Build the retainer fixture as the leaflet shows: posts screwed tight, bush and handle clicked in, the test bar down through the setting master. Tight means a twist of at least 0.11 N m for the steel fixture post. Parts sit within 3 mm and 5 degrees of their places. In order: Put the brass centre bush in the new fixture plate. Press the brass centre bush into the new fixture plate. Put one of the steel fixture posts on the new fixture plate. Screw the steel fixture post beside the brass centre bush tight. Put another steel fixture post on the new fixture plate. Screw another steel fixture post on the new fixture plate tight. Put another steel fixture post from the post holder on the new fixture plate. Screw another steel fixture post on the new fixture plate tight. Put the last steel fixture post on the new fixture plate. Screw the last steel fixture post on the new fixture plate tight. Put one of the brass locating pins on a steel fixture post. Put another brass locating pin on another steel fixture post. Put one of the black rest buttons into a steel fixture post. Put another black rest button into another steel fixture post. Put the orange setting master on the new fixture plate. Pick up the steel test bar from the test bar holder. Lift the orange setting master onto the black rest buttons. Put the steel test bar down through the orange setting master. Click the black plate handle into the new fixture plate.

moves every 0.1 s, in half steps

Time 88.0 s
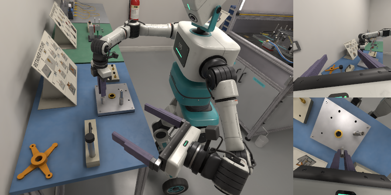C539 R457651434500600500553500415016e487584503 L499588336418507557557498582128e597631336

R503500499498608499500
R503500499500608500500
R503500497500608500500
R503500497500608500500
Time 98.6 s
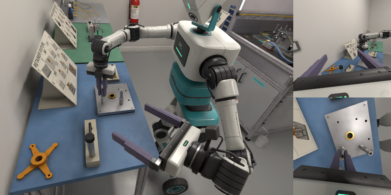C539 R457651434500600500599500486016e487589503 L499588336418507557557498582128e597631337

R500500500500500500500
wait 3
R501500498500498500510
R501502498500490500507
R503502499500452500500
R503502499500412500500
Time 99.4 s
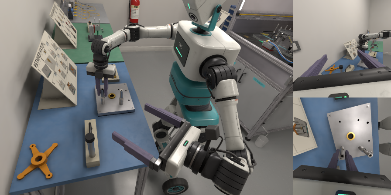C539 R457652434500600500600500502026e487589503 L499588336418507557557498582128e597631337

R498498499500394500500
R498498499500390500500
R500500500500390500500
R500502500500390500500
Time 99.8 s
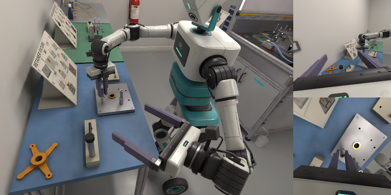C539 R457652434500600500567500574023e487588503 L499588336418507557557498582128e597631337

R499500502500390500500
R500500500500390500500
R500500500500390500500
R500500500500390500500
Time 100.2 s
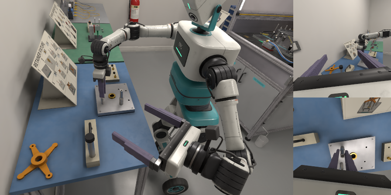C539 R457652434501600500491500600023e487587502 L499588336418507557557498582128e597631337

R500500500499388502500
R500500500500388500500
R500500500500390500500
R500500500498390499500
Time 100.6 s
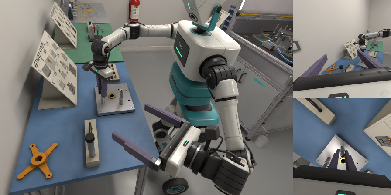C539 R457652434500600500420500559023e487586503 L499588336418507557557498582128e597631337

R500500500500390500500
R500500500500390500500
R500500500500390500500
R499500502500390500500
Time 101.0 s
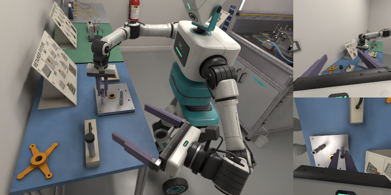C539 R457652434500600500402500480023e487585503 L499588336418507557557498582128e597631337

R500500500500390500500
R500500500500390500500
R500500500500390500500
R500500500500390500500
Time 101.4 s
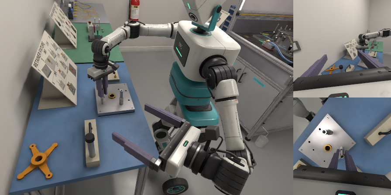C539 R457652434500600500449500414023e487585503 L499588336418507557557498582128e597631337

R500500500500388500500
R500500500500388500500
R500500500502390501500
R500500500502390501500
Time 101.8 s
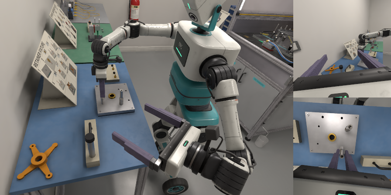C539 R457652434500600500530500405023e487584503 L499588336418507557557498582128e597631337

R500500500500390500500
R500500500500398500500
R500500500500436500500
hold
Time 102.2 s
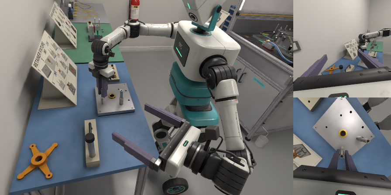C539 R457652434500600500584500445023e487584503 L499588336418507557557498582128e597631337

R500500500500496500500
R500500500
hold
R500500500500502500478
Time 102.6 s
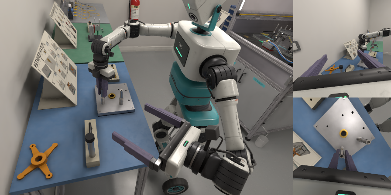C539 R457652434500600500585500447023e487584503 L499588336418507557557498582128e597631337

hold
R500500500500508500500
R500500500500546500500
R500500500500588500500
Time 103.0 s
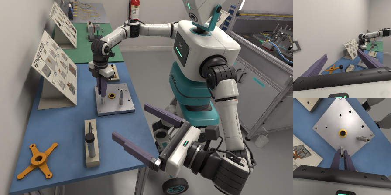C539 R457652434500600500576500434016e487584503 L499588336418507557557498582128e597631337

R503500499501608498500
R503500499501610498500
R503500499500610500500
R503500499500610500500
